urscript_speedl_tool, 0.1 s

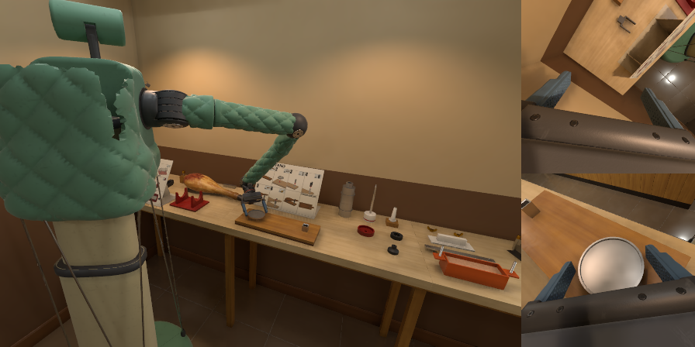R -3 638 1201, 31 57 -76, -93 0 -37, 110. L -867 108 1769, 8 100 1, 5 0 -100, 110. Base. Camera 695, 1 32 95, 100 -3 0

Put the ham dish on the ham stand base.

speedl(in_tool([0.000, 0.000, 0.000, 0.00, 0.00, 0.00]), a=5) # right
rq_move(0) # right
speedl(in_tool([0.000, 0.000, 0.000, 0.00, 0.00, 0.00]), a=5) # left
rq_move(0) # left
set_base([0.000, 0.000, 0.00])
